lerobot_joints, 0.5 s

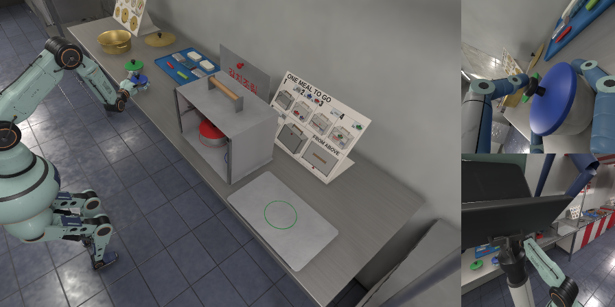R joints -14 47 109 153 76 4, 600 274 65, 77 64 0, 0 0 -100, 80, tips 0 -23 145, 51 27 149, -57 28 149. Torso joints 222. Base. Camera 197 -1131 938, 40 55 -73, 81 -59 1
{"j1.pos": -13.8, "j2.pos": 46.8, "j3.pos": 108.9, "j4.pos": 152.9, "j5.pos": 75.8, "j6.pos": 4.4, "grip.pos": 57, "thumb_x.pos": 0.0, "thumb_y.pos": -22.9, "thumb_z.pos": 144.9, "index_x.pos": 51.0, "index_y.pos": 27.4, "index_z.pos": 148.7, "middle_x.pos": -57.1, "middle_y.pos": 28.3, "middle_z.pos": 148.6, "t1.pos": 222.0, "forward.pos": 0.0, "left.pos": 0.0, "turn_left.pos": 0.0}

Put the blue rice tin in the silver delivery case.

{"j1.pos": -13.7, "j2.pos": 44.1, "j3.pos": 110.9, "j4.pos": 153.2, "j5.pos": 74.9, "j6.pos": 4.6, "grip.pos": 45, "thumb_x.pos": 0.0, "thumb_y.pos": -13.8, "thumb_z.pos": 144.5, "index_x.pos": 38.0, "index_y.pos": 24.6, "index_z.pos": 148.7, "middle_x.pos": -46.4, "middle_y.pos": 25.6, "middle_z.pos": 149.5, "t1.pos": 222.0, "forward.pos": 0.1, "left.pos": -0.1, "turn_left.pos": 0.0}
